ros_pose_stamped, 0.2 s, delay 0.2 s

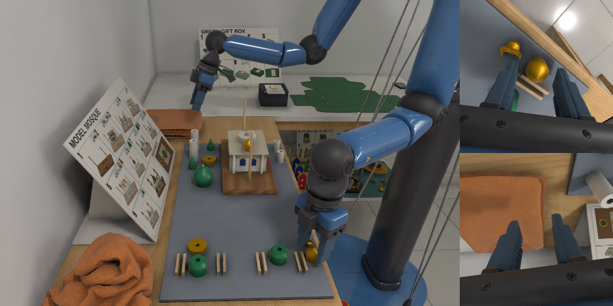R 624 -196 128, 34 6 -94, -17 98 0, 40. L 346 401 43, 0 0 -100, -50 86 0, 46. Base. Camera 556 904 574, -4 -86 -51, -100 4 2
right_pose: {position: {x: 0.6241, y: -0.1956, z: 0.1278}, orientation: {x: -0.085, y: 0.981, z: 0.015, w: 0.172}}
right_gripper: {position: 0.0397}
left_pose: {position: {x: 0.3465, y: 0.4012, z: 0.0431}, orientation: {x: 0.260, y: -0.966, z: -0.001, w: 0.000}}
left_gripper: {position: 0.0464}
base: {forward: 0.0000, left: 0.0000, turn_left: 0.000}

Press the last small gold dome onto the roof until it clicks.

right_pose: {position: {x: 0.6241, y: -0.1958, z: 0.1278}, orientation: {x: -0.085, y: 0.981, z: 0.015, w: 0.172}}
left_pose: {position: {x: 0.3459, y: 0.4011, z: 0.0339}, orientation: {x: 0.257, y: -0.966, z: -0.001, w: 0.001}}
left_gripper: {position: 0.0064}
base: {forward: -0.0001, left: 0.0000, turn_left: 0.000}
